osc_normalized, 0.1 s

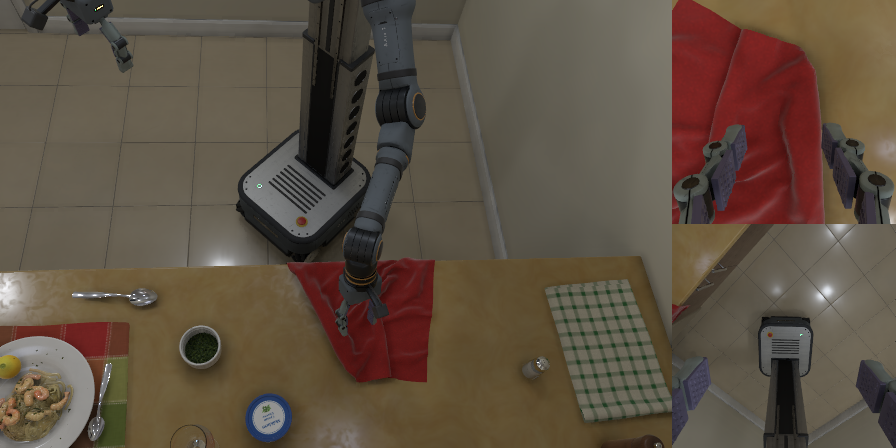R 608 27 527, 0 0 -100, 0 -100 0, 106. L 546 626 110, 24 29 -93, 91 -40 11, 60. Camera 918 759 1295, -39 -24 -89, -66 75 8

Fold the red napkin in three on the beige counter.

[0.000, 0.000, 0.000, 0.000, 0.000, 0.000, -1.00, 0.034, -0.008, -0.008, 0.023, -0.004, 0.025, -0.13]
